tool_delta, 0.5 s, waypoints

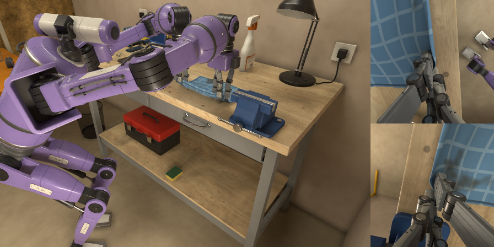R 136 429 868, 1 100 1, 62 -1 78, 0. L -21 427 1004, 0 100 0, -62 0 -79, 0. Camera 1397, 0 55 84, 100 0 0

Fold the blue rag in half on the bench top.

R499443479500500500501 L500557479500500500500
